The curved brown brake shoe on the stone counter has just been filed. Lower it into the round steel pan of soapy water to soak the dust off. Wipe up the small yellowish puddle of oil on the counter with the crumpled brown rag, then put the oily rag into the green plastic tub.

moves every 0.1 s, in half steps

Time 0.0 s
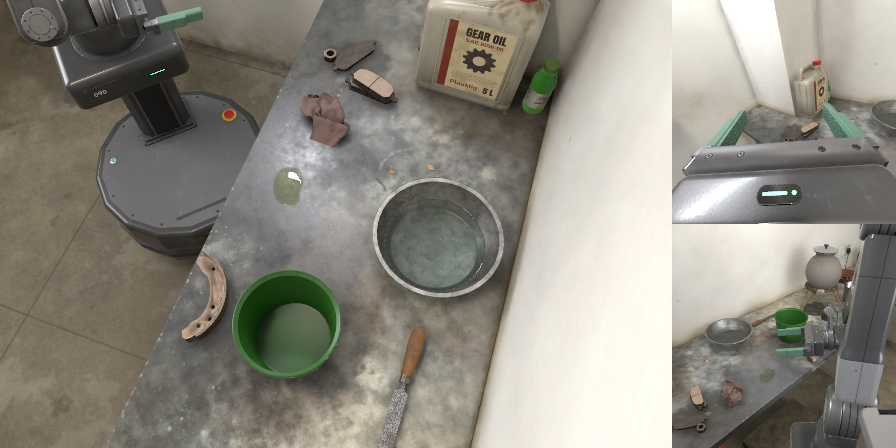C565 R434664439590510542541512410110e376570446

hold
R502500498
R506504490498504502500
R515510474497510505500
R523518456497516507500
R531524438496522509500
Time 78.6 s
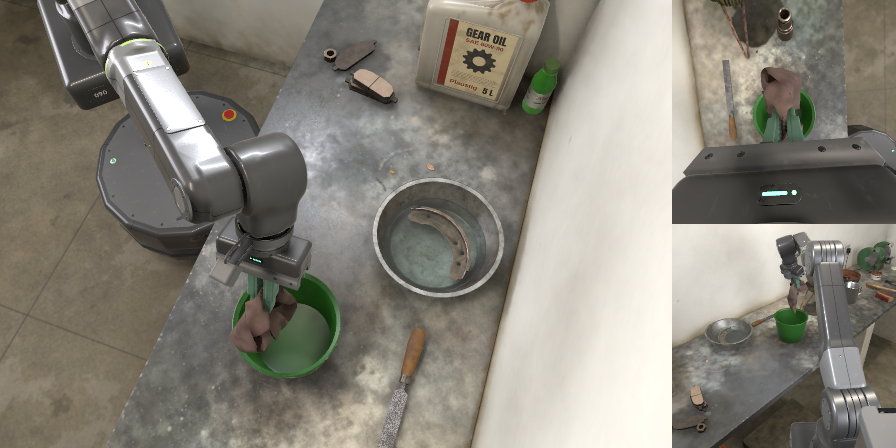C565 R472682305488592463405500532007e417611395

hold
hold
hold
hold
hold
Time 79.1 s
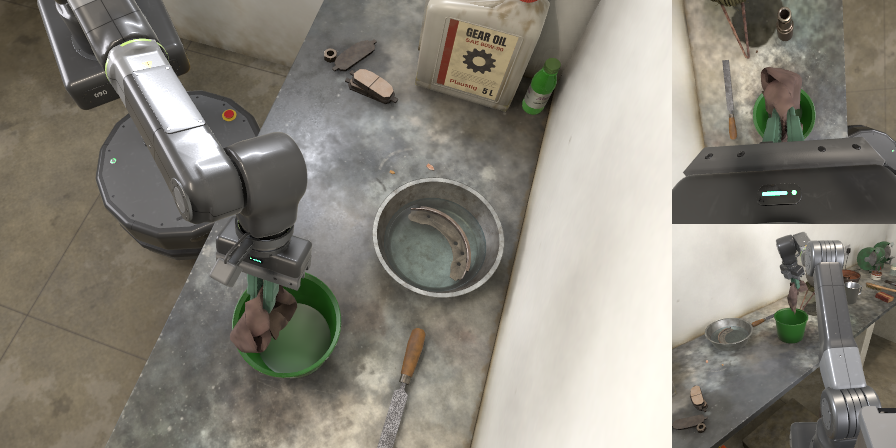C565 R472682305488592463405500532007e417611395

hold
hold
hold
hold
hold
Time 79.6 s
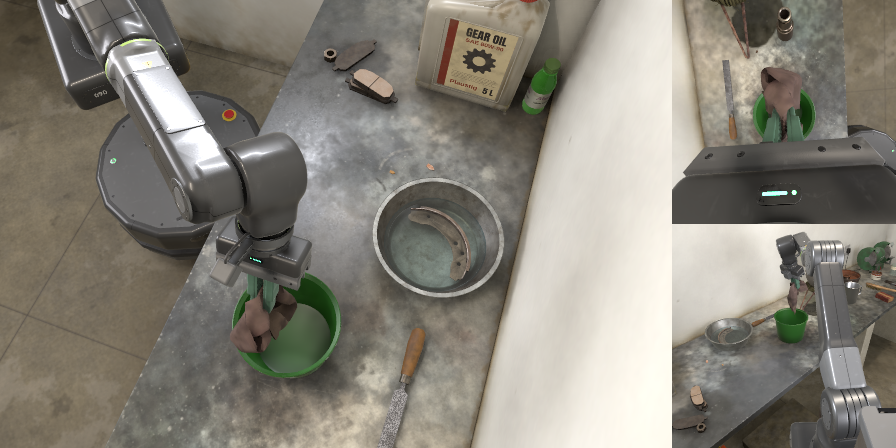C565 R472682305488592463405500532007e417611395

hold
hold
hold
hold
hold
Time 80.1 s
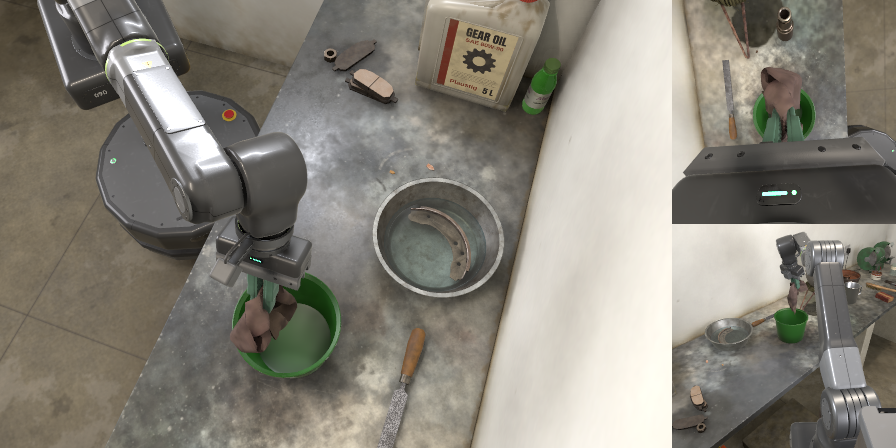C565 R472682305488592463405500532007e417611395

hold
hold
hold
hold
hold
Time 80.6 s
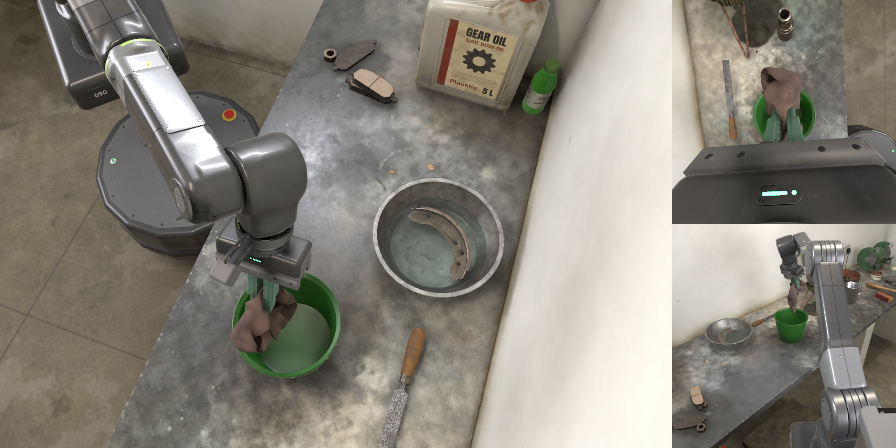C565 R472682305488592463405500532007e417611395

hold
hold
R501522504
R503550505
R505578505
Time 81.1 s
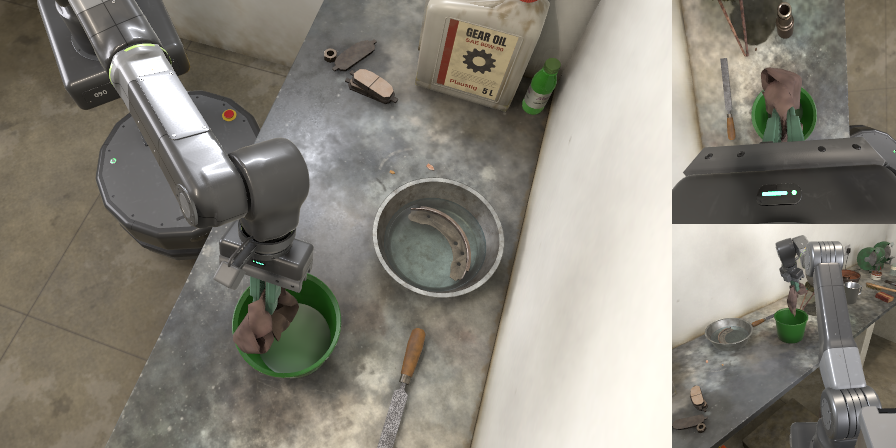C565 R472687305487592463405500532007e418612394

R506590507
R504598509
R504600509
R506600507
R505598505
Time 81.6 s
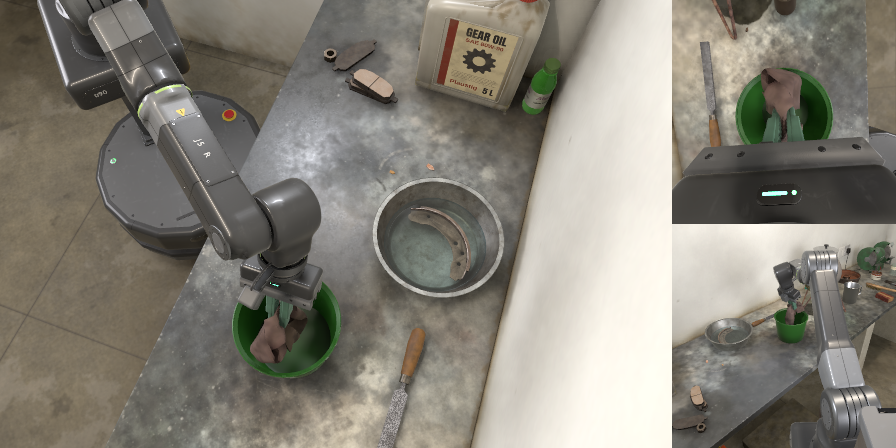C565 R474713307487592463405500532007e422621390

R501592504
R498584502
R498572498
R497562495
R497554495
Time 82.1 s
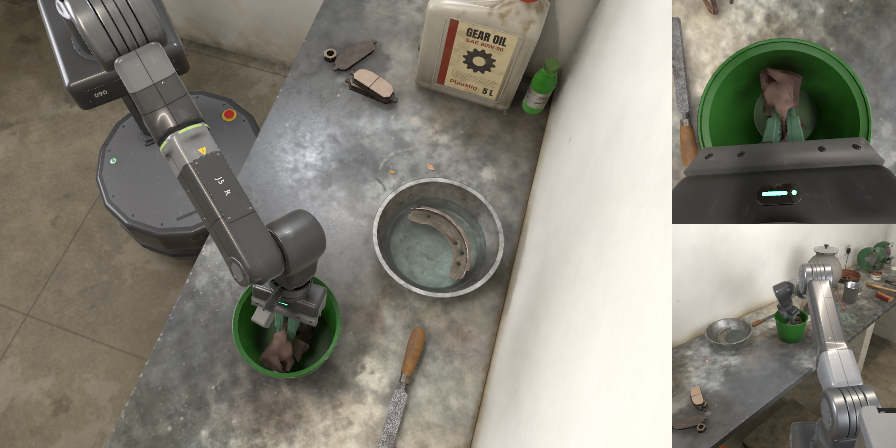C565 R474735306487592463405500532007e425633386

R497544497500500500540
R498524498500500500540
R498506500500500500540
R498496500500500500540
R500496500500500500540
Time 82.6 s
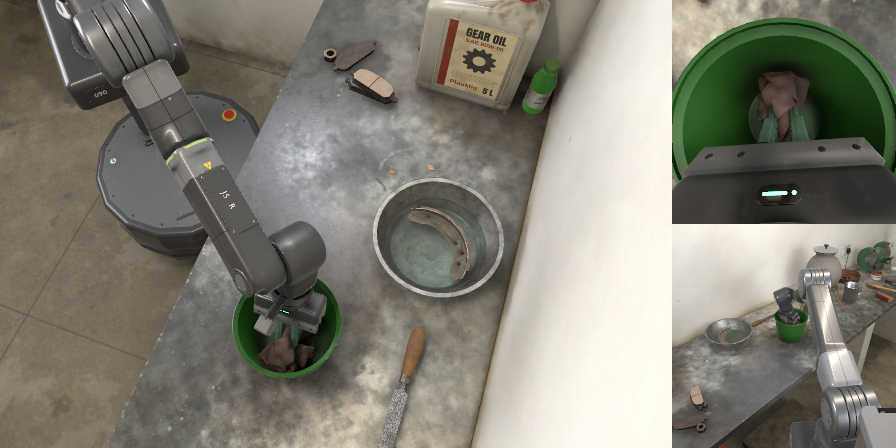C565 R474741306487592463405499532026e426637384

R500498500500500500534
hold
hold
R498498502
hold
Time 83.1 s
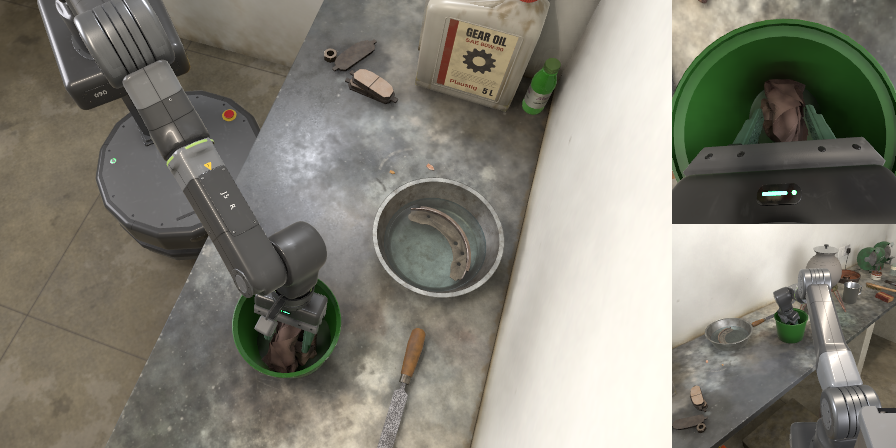C565 R474741306487592464405499532060e426637384

hold
hold
hold
hold
hold
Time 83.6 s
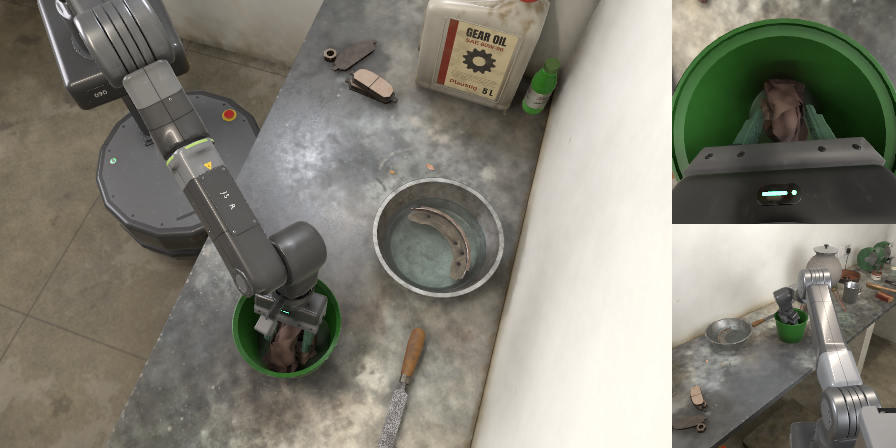C565 R474741306487592464405499532060e426637384

R498476502
R499452504
R499426506
R502416510500500500504
R504406518
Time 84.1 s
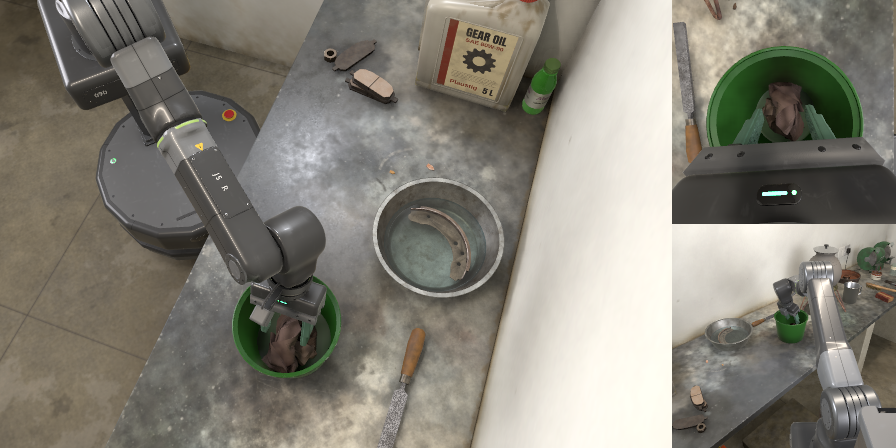C565 R474728307487592463405500532060e424629387

R508408529498498500523
R514416544494494501500
R519428557490492502518
R521438565488492503500
R521448565491492504509
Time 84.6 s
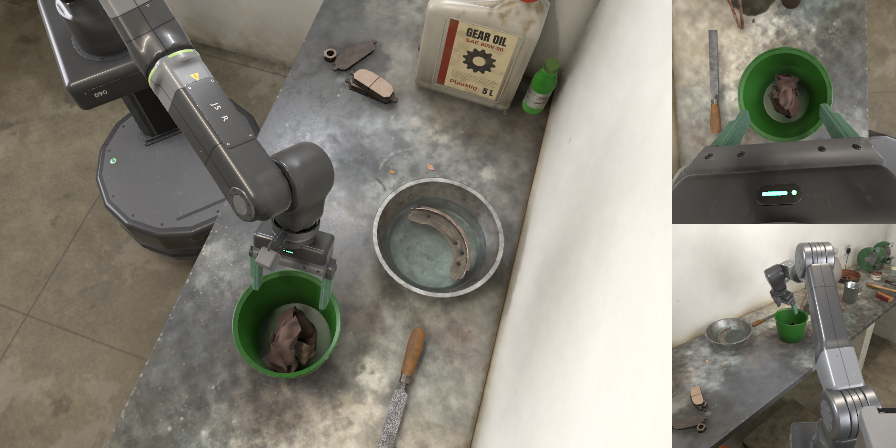C565 R478707319488589457404500527101e423611400

R518462553493494504500
R513474538496496501500
R504486520498498500500
hold
hold
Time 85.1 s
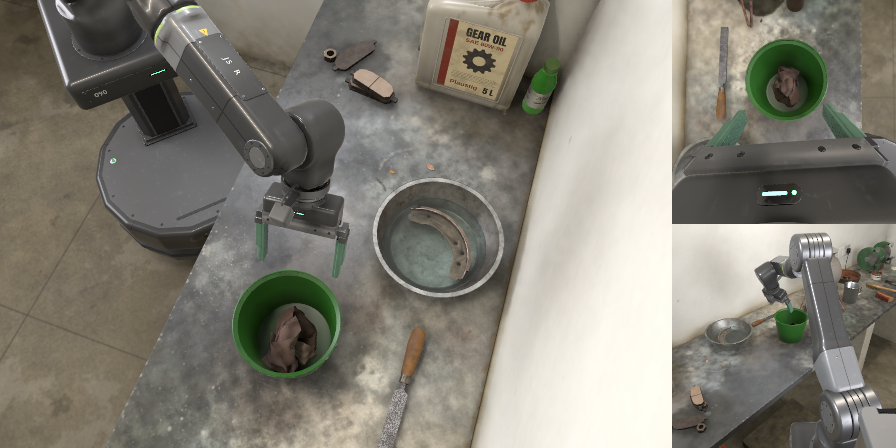C565 R481701327488587453403500524110e424605407

hold
hold
hold
hold
hold
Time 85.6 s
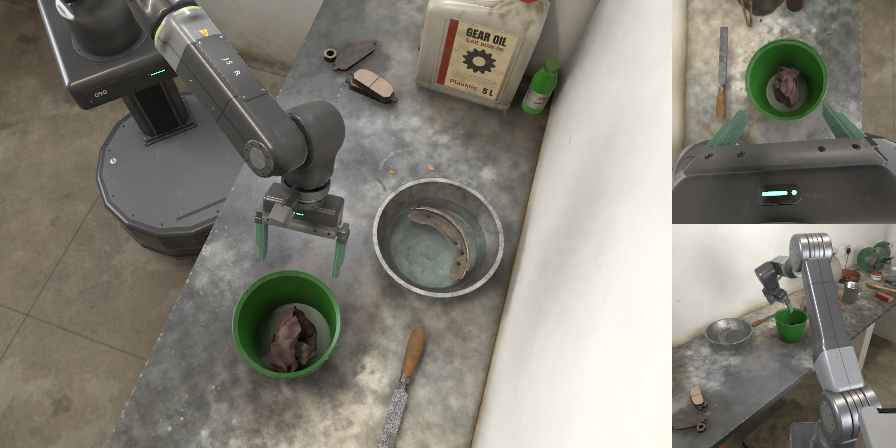C565 R481701327488587453403500524110e424605407

hold
hold
hold
hold
hold
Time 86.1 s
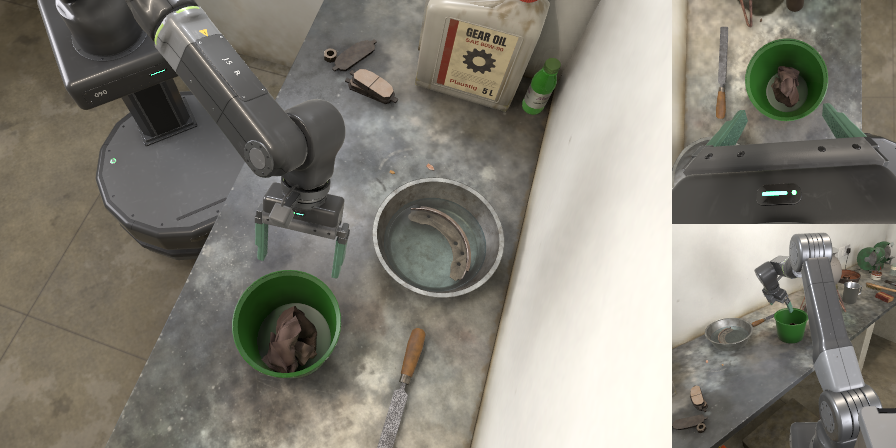C565 R481701327488587453403500524110e424605407

hold
hold
hold
hold
hold
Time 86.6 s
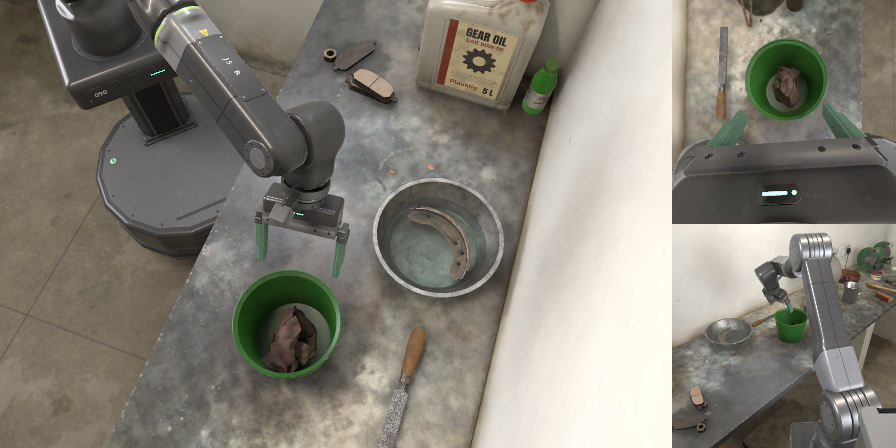C565 R481701327488587453403500524110e424605407

done
